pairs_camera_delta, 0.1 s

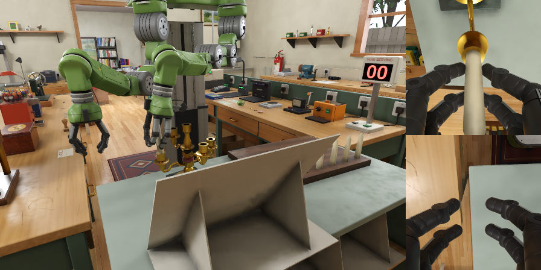R -350 42 780, 2 94 33, 89 -17 42, 29, tips 18 -23 147, 18 22 147, -18 22 147, -18 -22 147. L -151 26 776, -19 96 20, 50 27 -82, 16, tips 18 16 147, 18 -16 147, -18 -7 144, -18 7 144. Base. Camera 1321, -2 -94 -33

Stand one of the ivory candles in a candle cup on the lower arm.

R: position x=+0 y=+0 z=+0 rotation rx=+0.0 ry=+0.0 rz=+0.1 grip=+1 thumb thumb_x=+0 thumb_y=+0 thumb_z=-1 index index_x=+0 index_y=+0 index_z=+0 middle middle_x=+0 middle_y=+0 middle_z=+0 ring ring_x=+0 ring_y=+0 ring_z=+0 | L: position x=+0 y=+1 z=+0 grip=+3 thumb thumb_x=+0 thumb_y=+2 thumb_z=+0 index index_x=+0 index_y=-2 index_z=+0 middle middle_x=+0 middle_y=-2 middle_z=+0 ring ring_x=+0 ring_y=+2 ring_z=+0 | base forward=+0 left=+0 turn_left=+0.0
